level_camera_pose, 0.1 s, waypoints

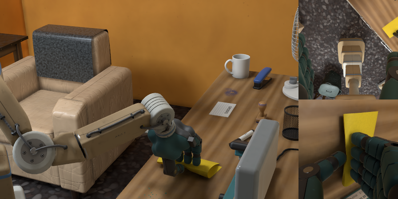R 71 753 1224, 26 86 44, 40 -51 76, 8, tips 0 -18 180, 43 16 184, 14 16 184, -14 16 184, -43 16 184. L -13 270 1626, 1 100 1, 36 0 -93, 156, tips 0 97 180, 43 -93 183, 14 -93 183, -14 -93 183, -43 -93 183. Camera 795, -1 40 91, 100 3 0
R518688556526586544540449576008t500500500i500500500m500500500r500500500l500500500 L497567656501600501536500407156t500500500i500500500m500500500r500500500l500500500

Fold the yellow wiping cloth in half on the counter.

R517688555519593532544463582020t500495500i500504500m500504500r500504500l500504500 L497568656500600500536500407156
